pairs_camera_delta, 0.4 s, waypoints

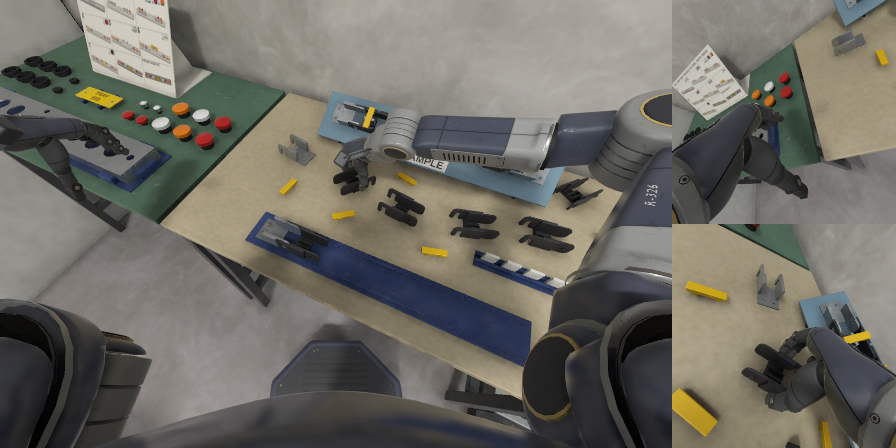R 48 -126 665, 0 52 85, -44 -76 47, 64, tips 15 7 125, 24 86 125, 6 86 126, -10 40 66, -21 39 60. L -437 -99 472, 0 53 85, -18 84 -52, 96, tips 15 12 123, 21 -106 124, 4 -106 125, -13 -107 122, -28 -104 102. Base. Head 0 58. Camera 1380, 0 -53 -85

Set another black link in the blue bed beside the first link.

R: position x=+0 y=+1 z=+1 grip=-16 thumb thumb_x=-1 thumb_y=+8 thumb_z=+0 index index_x=+0 index_y=-9 index_z=+0 middle middle_x=+0 middle_y=-9 middle_z=+0 ring ring_x=+0 ring_y=+0 ring_z=+0 little little_x=+0 little_y=+0 little_z=+0 | L: position x=+0 y=+0 z=+0 | base forward=+0 left=+0 turn_left=+0.0 | head pan=-0.2 tilt=-0.2
